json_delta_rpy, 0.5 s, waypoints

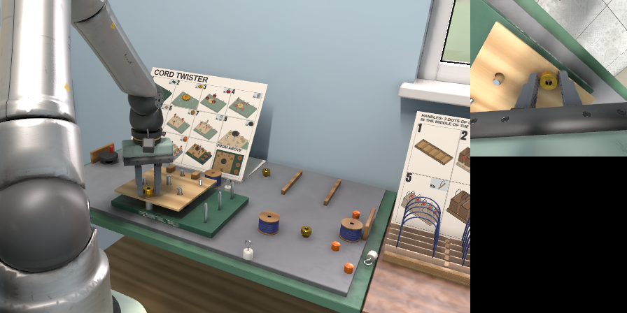R 469 177 83, 0 1 -100, -70 71 0, 29. Base. Camera -250 -387 539, 84 40 -38, 44 -89 5

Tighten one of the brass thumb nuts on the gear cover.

{"arm": {"position": {"x": 0.9, "y": -0.3, "z": -1.1}, "rotation": {"roll": -0.1, "pitch": 0.0, "yaw": 47.7}}, "base": {"forward": -0.1, "left": 0.0, "turn_left": 0.0}}
